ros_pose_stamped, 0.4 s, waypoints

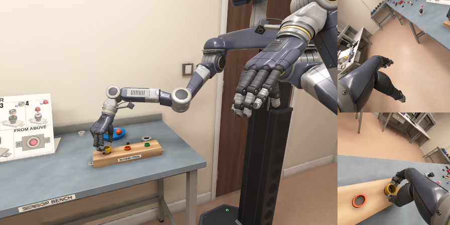R 665 -175 67, 0 0 -100, 74 67 0, 27, tips 14 25 124, 24 68 125, 6 66 125, -10 43 56, -22 42 51. L 396 337 333, 0 0 -100, -100 0 0, 96, tips 15 12 123, 21 -106 124, 4 -106 125, -13 -107 122, -28 -104 102. Base. Camera 737 610 439, -41 -86 -29, -90 43 -2
right_pose: {position: {x: 0.6650, y: -0.1751, z: 0.0667}, orientation: {x: -0.405, y: -0.915, z: -0.001, w: 0.002}}
right_gripper: {position: 0.0266}
right_thumb: {thumb_x: 0.0140, thumb_y: 0.0254, thumb_z: 0.1238}
right_index: {index_x: 0.0237, index_y: 0.0681, index_z: 0.1253}
right_middle: {middle_x: 0.0062, middle_y: 0.0660, middle_z: 0.1249}
right_ring: {ring_x: -0.0104, ring_y: 0.0426, ring_z: 0.0559}
right_little: {little_x: -0.0218, little_y: 0.0418, little_z: 0.0506}
left_pose: {position: {x: 0.3956, y: 0.3369, z: 0.3334}, orientation: {x: 0.707, y: -0.707, z: 0.000, w: 0.002}}
left_gripper: {position: 0.0960}
left_thumb: {thumb_x: 0.0151, thumb_y: 0.0120, thumb_z: 0.1231}
left_index: {index_x: 0.0211, index_y: -0.1057, index_z: 0.1242}
left_middle: {middle_x: 0.0040, middle_y: -0.1062, middle_z: 0.1253}
left_ring: {ring_x: -0.0125, ring_y: -0.1069, ring_z: 0.1215}
left_little: {little_x: -0.0281, little_y: -0.1044, little_z: 0.1022}
base: {forward: 0.0000, left: 0.0000, turn_left: 0.000}

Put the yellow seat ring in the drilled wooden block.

right_pose: {position: {x: 0.6654, y: -0.1757, z: 0.0638}, orientation: {x: -0.405, y: -0.914, z: -0.001, w: 0.001}}
right_gripper: {position: 0.0117}
right_thumb: {thumb_x: 0.0159, thumb_y: 0.0394, thumb_z: 0.1208}
right_index: {index_x: 0.0226, index_y: 0.0602, index_z: 0.1233}
right_middle: {middle_x: 0.0060, middle_y: 0.0590, middle_z: 0.1228}
right_ring: {ring_x: -0.0107, ring_y: 0.0430, ring_z: 0.0558}
right_little: {little_x: -0.0212, little_y: 0.0413, little_z: 0.0512}
left_pose: {position: {x: 0.3957, y: 0.3371, z: 0.3334}, orientation: {x: 0.707, y: -0.707, z: 0.000, w: 0.002}}
base: {forward: 0.0002, left: -0.0001, turn_left: 0.000}
